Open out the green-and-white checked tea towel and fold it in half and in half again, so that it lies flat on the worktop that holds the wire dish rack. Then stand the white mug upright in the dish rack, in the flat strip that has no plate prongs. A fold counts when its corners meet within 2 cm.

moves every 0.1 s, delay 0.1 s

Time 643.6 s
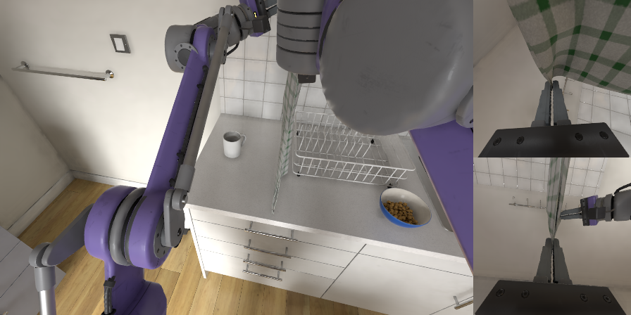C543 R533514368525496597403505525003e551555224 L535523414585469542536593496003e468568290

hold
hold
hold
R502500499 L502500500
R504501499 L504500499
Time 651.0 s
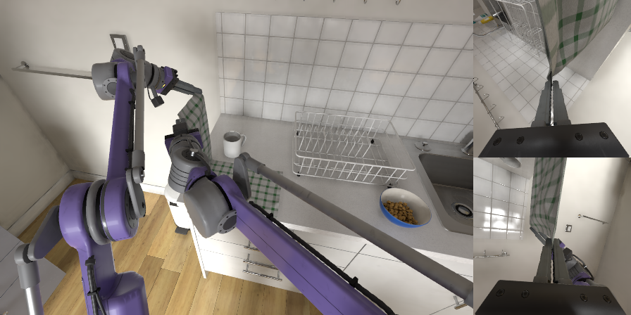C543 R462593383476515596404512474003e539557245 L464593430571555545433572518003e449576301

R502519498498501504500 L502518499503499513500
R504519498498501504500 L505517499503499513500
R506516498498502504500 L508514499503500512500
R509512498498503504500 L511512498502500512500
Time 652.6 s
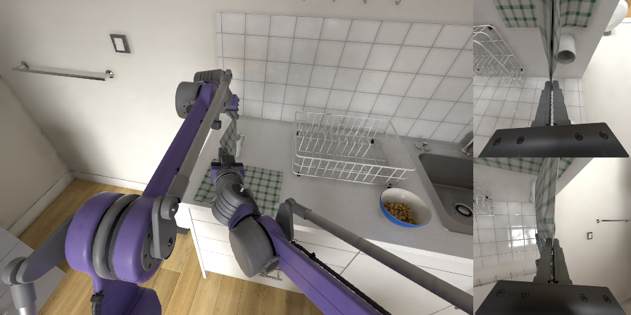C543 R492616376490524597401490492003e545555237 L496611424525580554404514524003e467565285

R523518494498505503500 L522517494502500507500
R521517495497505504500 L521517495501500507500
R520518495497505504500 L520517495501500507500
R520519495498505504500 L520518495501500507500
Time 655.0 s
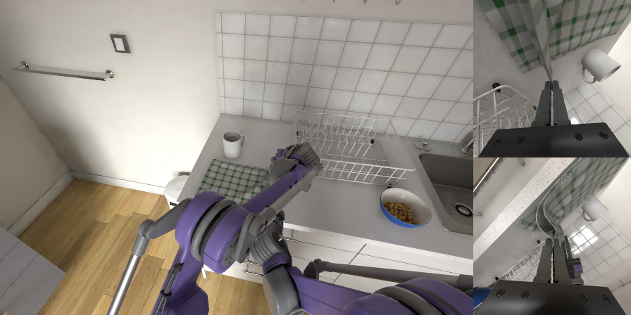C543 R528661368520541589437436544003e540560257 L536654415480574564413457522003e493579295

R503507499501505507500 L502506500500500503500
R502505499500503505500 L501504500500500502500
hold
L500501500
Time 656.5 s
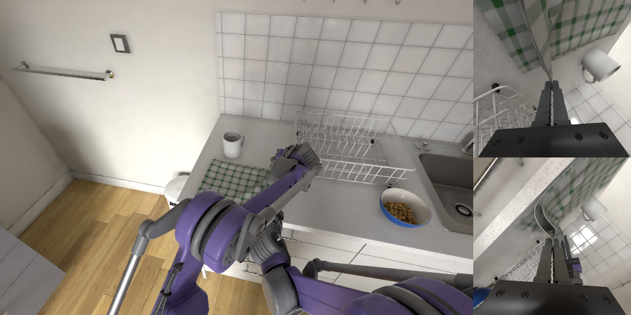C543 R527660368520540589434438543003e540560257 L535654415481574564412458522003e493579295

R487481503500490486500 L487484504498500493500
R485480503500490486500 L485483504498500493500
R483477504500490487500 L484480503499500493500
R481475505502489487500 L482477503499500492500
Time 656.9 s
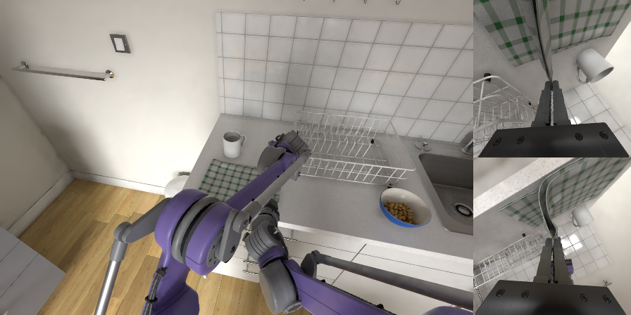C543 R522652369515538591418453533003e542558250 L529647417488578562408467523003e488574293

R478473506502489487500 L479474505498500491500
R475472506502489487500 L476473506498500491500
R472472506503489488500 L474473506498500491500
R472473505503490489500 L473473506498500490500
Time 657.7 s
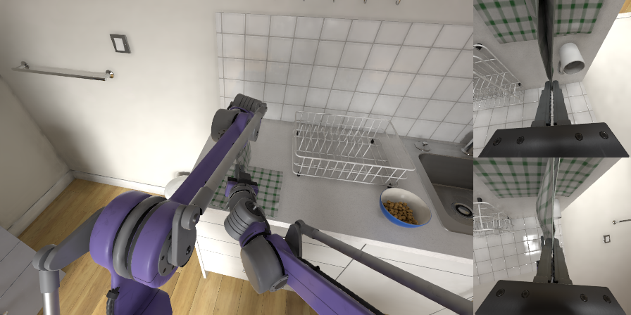C543 R501628374498529596402481504003e544556240 L507624422510581557403495524003e473566285

R470476507503492494500 L470477506498500490500
R469477507503492494500 L470478506498501489500
R470477507504493495500 L470478506498500488500
R470478507504493495500 L469479506498500488500
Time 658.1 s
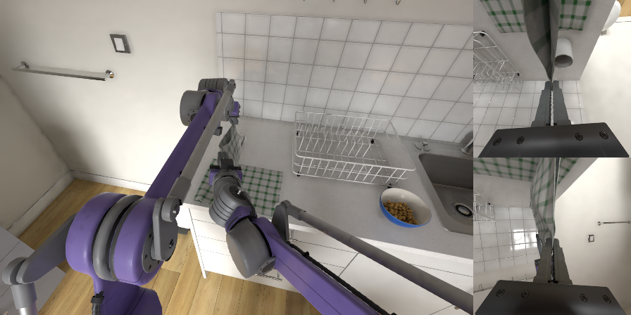C543 R490619377491526596401489493003e544555239 L495616424521581555403509524003e467564285

R470480507504493496500 L469480506497500488500
R470481507504493496500 L470481507497500487500
R471484506504494496500 L471484508497500487500
R472487506505494496500 L471487508498500488500
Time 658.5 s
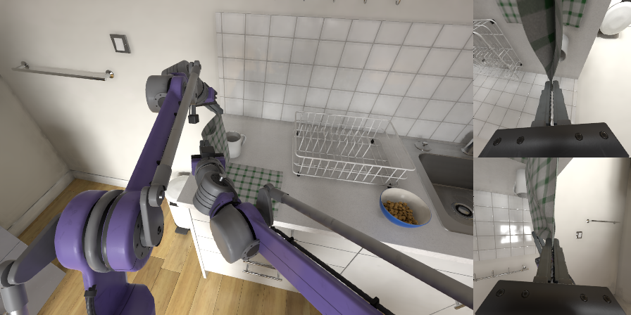C543 R476609380482521596402497482003e542556242 L479606427538577551407530523003e462566287

R472490507505494497500 L471491507498500489500
R472492507505495498500 L471493507498500490500
R473493506505495498500 L471494507498500490500
R475493505505495498500 L473495506498500490500
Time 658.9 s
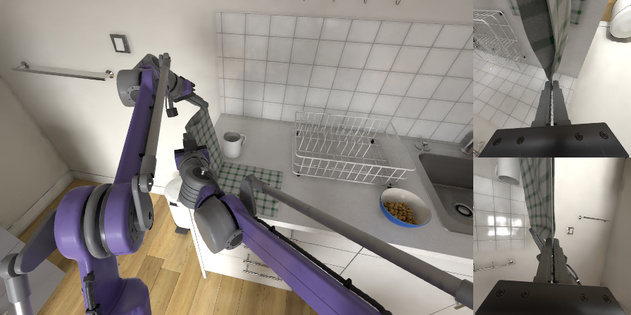C543 R464605383475515596403503474003e538557246 L466603430550571549413545522003e456569293

R480495504504496498500 L479496504498500491500
R485498503503496499500 L485498503498500493500
R490502502502497499500 L490503503
R494507502 L492508502500500500500
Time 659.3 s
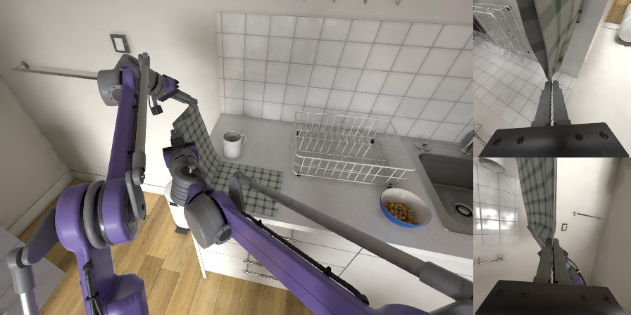C543 R456603385470510595405507469003e535559250 L457602431558567547419556520003e451574298

R495511501 L494512502501500502500
R497513500 L497514501501500502500
R502514499499501501500 L502514500501500504500
R507513498498503501500 L506513499501500507500
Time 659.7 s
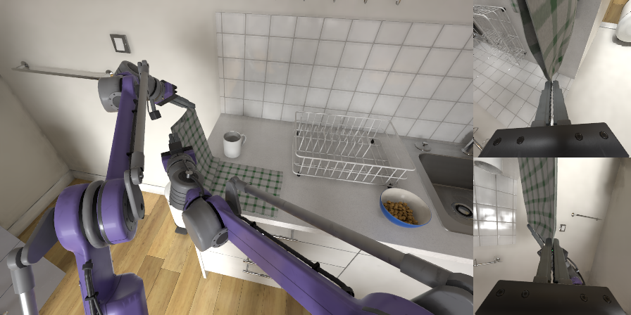C543 R454608385469510595405507469003e533560252 L455608432556567548418553521003e450574298

R512512497497503501500 L511512497501500508500
R514513495497503501500 L514512496502500508500
R516512496497504501500 L516511496502500509500
R516512496497504501500 L517511496502500509500
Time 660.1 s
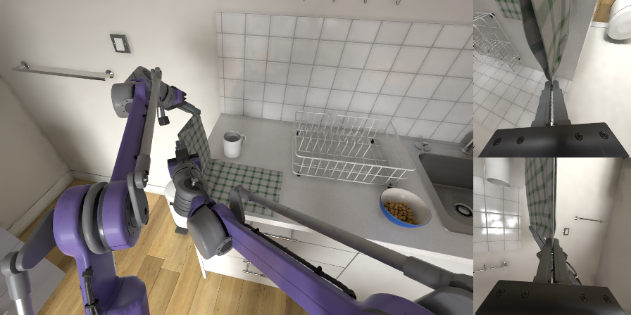C543 R459614384474513596404504473003e533560252 L460613431548572550412543522003e453571295

R517511496497503501500 L518511496502500509500
R519511496497503502500 L519511496502500509500
R521512496497504502500 L521511496502500509500
R522512496497504502500 L522510496502500509500
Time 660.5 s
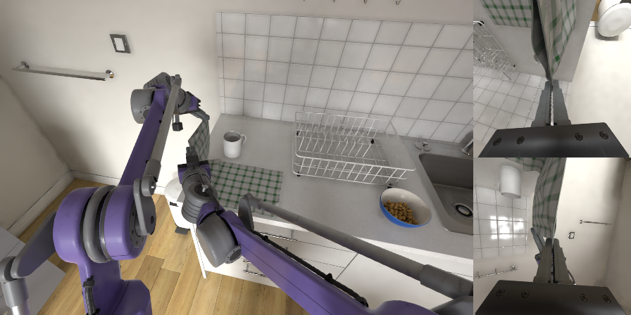C543 R466618382478516596403501477003e535559251 L468616430539576552408532523003e458568291

R521511496497504502500 L521511496502500509500
R521511496498504501500 L521511496502500508500
R521512495498504501500 L521512495501500508500
R521513495497505502500 L521512495501500508500
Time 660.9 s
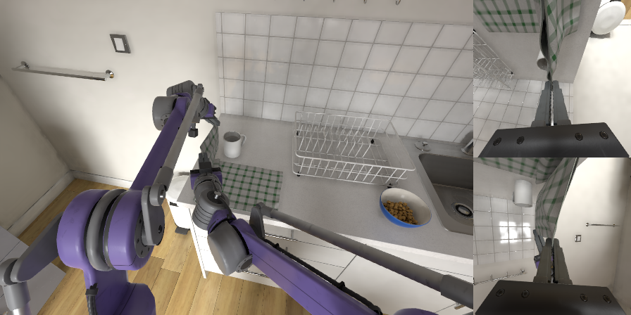C543 R476624380484519597401498484003e537558249 L479621428528579554405518524003e462566288

R521514495497505502500 L522512495501500507500
R521514495498504502500 L521512495502500507500
R519512495498504502500 L519512496502500507500
R516510496498504502500 L517511496501499506500
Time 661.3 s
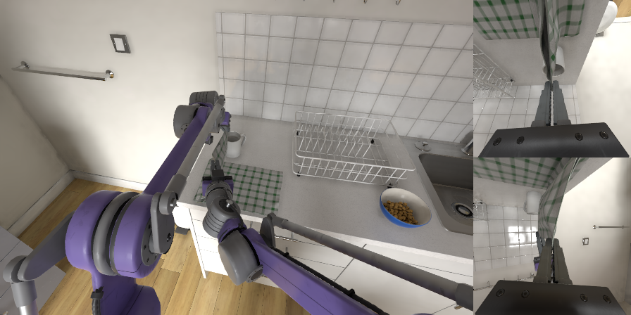C543 R485630378489522597401494490003e538558248 L488626425519581556403506525003e466565286

R512508497498503501500 L513509497500499504500
R509506498499502501500 L508506498500500503500
L504503499
R501501499
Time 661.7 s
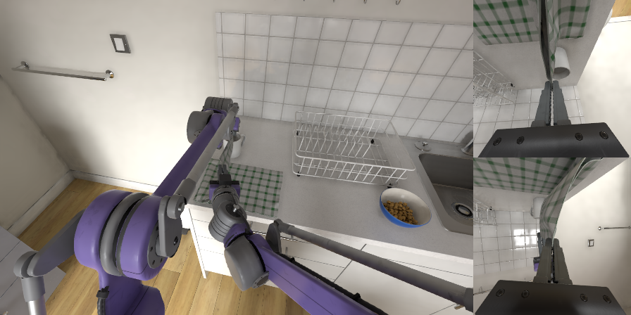C543 R490633376492524597400492494003e539558248 L493629424514581556403501524003e468565286

hold
hold
hold
hold
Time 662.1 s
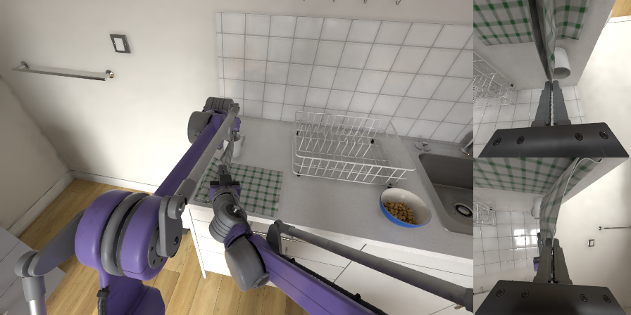C543 R490633376492524597400492494003e539557248 L493629424514581556403501524003e469566286

hold
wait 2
L500500500501500500500
R500499500
R498494501 L499495500500500499500
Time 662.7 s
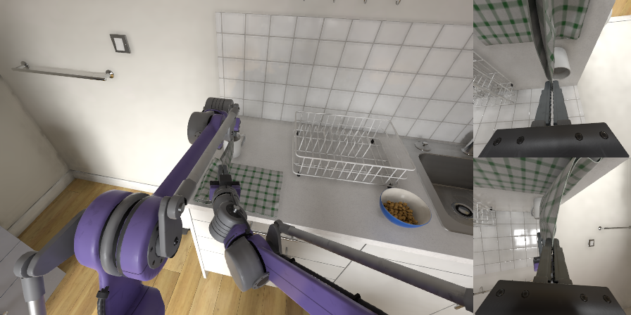C543 R490633376492524597400492494003e539558248 L493629424514581557403500524003e468565286

R496489501500499500500 L498488500499500497500
R493482502501498499500 L495481500499500495500
R491476503501497499500 L492475501499500493500
R490473503501496499500 L490472502498500492500
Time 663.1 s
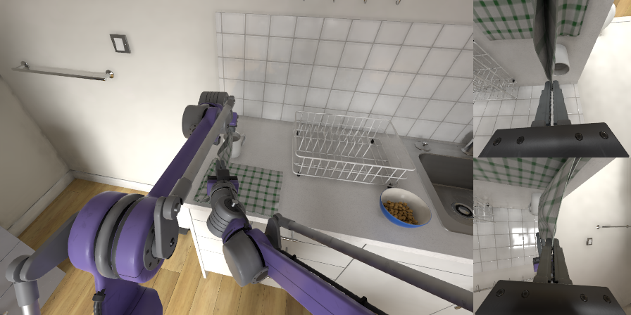C543 R487627377490524597401493492003e540557246 L492623424519581556403506524003e467565285

R489472503502496499500 L489472503498500492500
R487472503502496498500 L489473503498500491500
R486472503502496498500 L487474503498500489500
R485472503502496498500 L485473504498500487500
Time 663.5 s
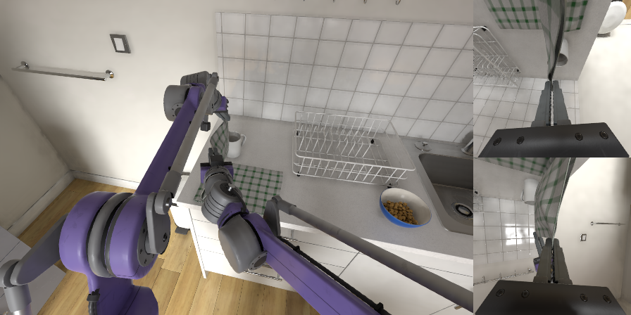C543 R483615378485522596401496486003e542556242 L486612425529579553405519523003e465565286

R483473504502496498500 L482473505497500486500
R481475504503495499500 L480474505497500486500
R481477505503495499500 L480477505497500486500
R481479505502496498500 L480481505497500485500
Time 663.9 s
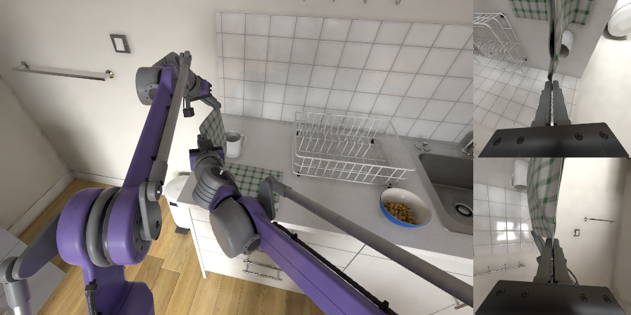C543 R476605380480520596402499480003e543556240 L479602427543575550410537522003e460567290

R480482504502496497500 L479484506497501485500
R480485504502496497500 L479486506497501485500
R480486504502496497500 L479488505497500484500
R479489504502496497500 L479491504497500484500
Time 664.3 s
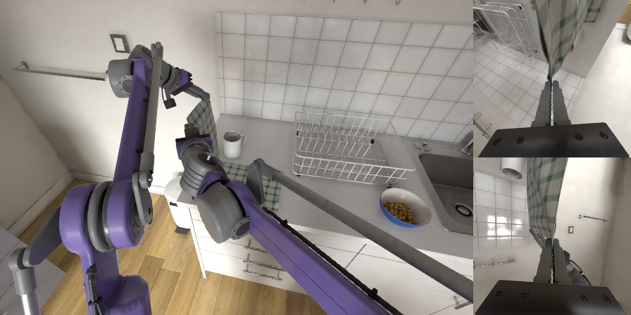C543 R467596382475518595404503474003e542556242 L469595430561564547422559520003e454572296

R479492504503496497500 L479492503497500485500
R480496505503496498500 L479496504497500488500
R481499505502497498500 L480499505498500491500
R482501505502497498500 L481501505498500492500
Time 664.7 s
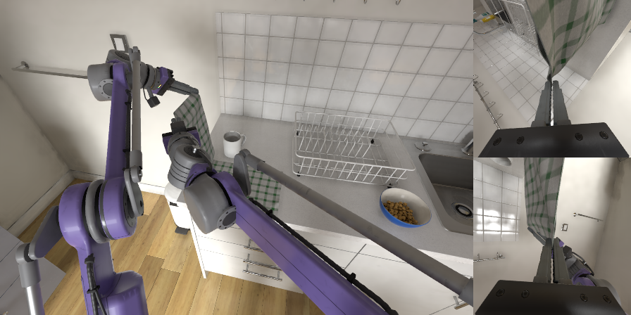C543 R458593384470516594405508469003e538557246 L459593431572553544435574517003e448577302

R483501504503496498500 L483502504498500493500
R486502503503496498500 L485504503499500495500
R489503502502497499500 L489505502500500497500
R491506501502498500500 L491507501
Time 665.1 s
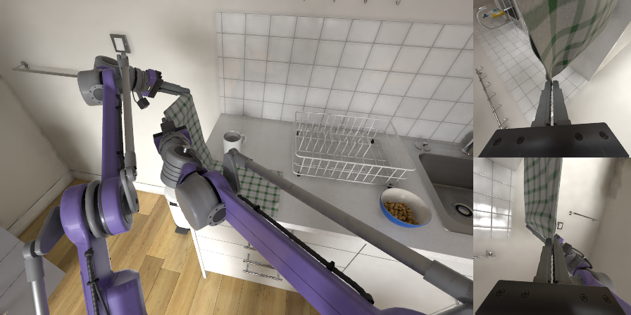C543 R452594386466513593407512465003e535558249 L452595433577547543442580516003e443582306

R492508501502499500500 L493508501500500502500
R494510502502499500500 L495509502501500504500
R497510501501499501500 L497510502501500504500
R501510500500500502500 L501510500501500506500
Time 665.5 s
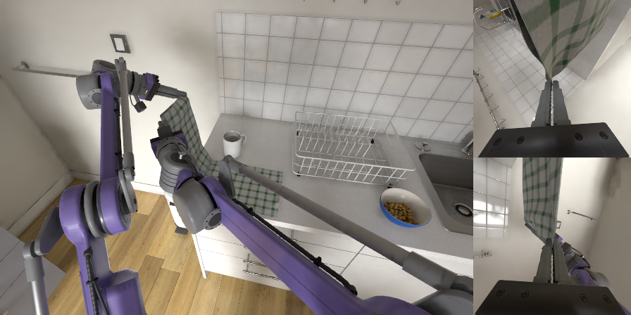C543 R448597387464510593408513463003e533559252 L449598433575549544439578517003e441583306

R504510499499501503500 L505510499502500508500
R507509498499502503500 L508508498502500509500
R510507498498502503500 L509506497502500509500
R511505497498502502500 L511504496502500508500
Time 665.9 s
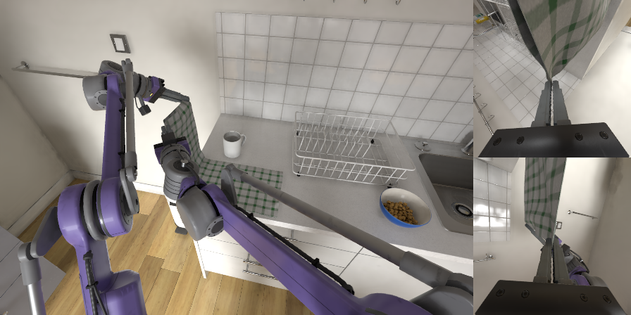C543 R450601386466510593407508465003e533560252 L452602433569556545431570518003e444580304

R512504496498503502500 L512503496502500508500
R514502496498503502500 L513502497501500509500
R515501497498502502500 L515502497501500509500
R515502497498502501500 L515501497502500508500
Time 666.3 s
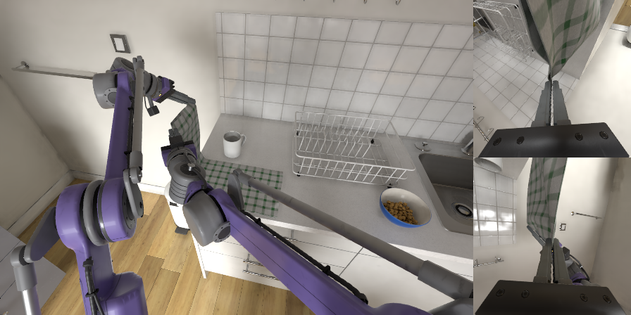C543 R456603385469512594405504468003e535559250 L457603432562564546423560520003e448575300

R515504496498503501500 L515502496502500508500
R515506496497504502500 L515505496502500509500
R514508496497504502500 L516508497502500510500
R514511495498504501500 L515512497502499511500
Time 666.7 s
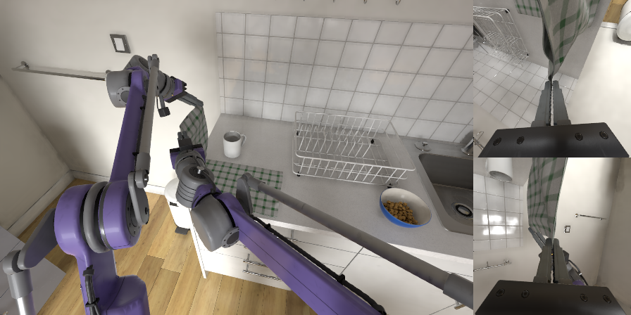C543 R462605383473515595404501473003e537558248 L464604430553570548416549522003e453571296

R514514496498505501500 L515514496503499511500
R514515496497505501500 L516514496503500510500
R514516497497504502500 L515513497502500510500
R515515497498503502500 L515514497502500510500
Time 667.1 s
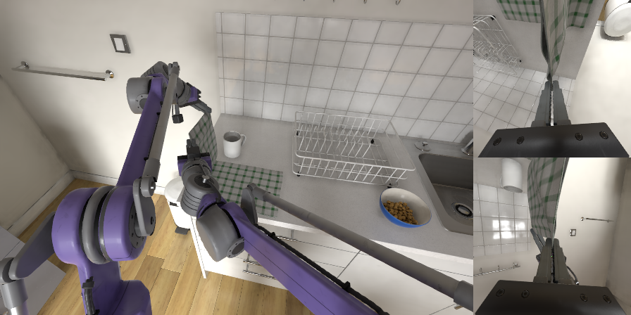C543 R468611381479517596402499479003e538557246 L471609429542575551409535523003e458568291

R515515497498504502500 L517516496502500509500
R516515496498504502500 L517516495502500509500
R517515495498504501500 L516516496502500509500
R518516495498504501500 L517516495501500508500
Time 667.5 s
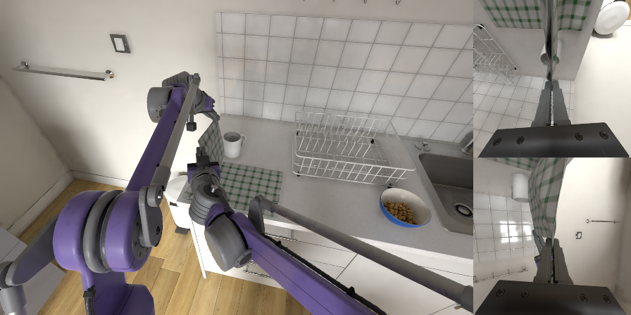C543 R475618379484519597401495484003e539557246 L478615427531579553405521524003e462566287

R518518496498504502500 L519516494501500508500
R519519497498504502500 L520517494501500508500
R519519497497504502500 L520517495502500508500
R519519496497504501500 L519517495502500508500
